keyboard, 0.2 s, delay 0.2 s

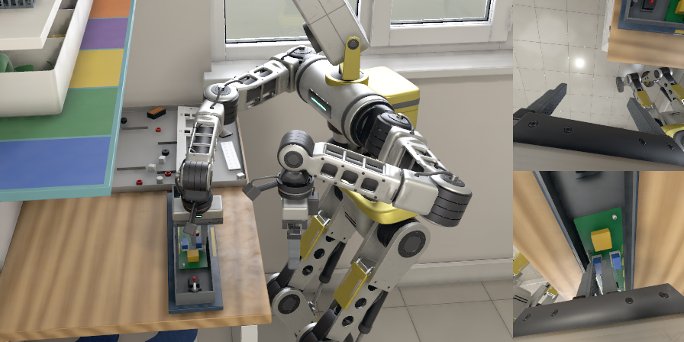R -140 1027 1444, -3 97 26, -99 0 -11, 12. L 68 876 1212, 0 100 0, 4 0 100, 110. Base. Camera 1075, 0 51 86, 100 1 0

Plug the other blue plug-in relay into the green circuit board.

R> f2 x12
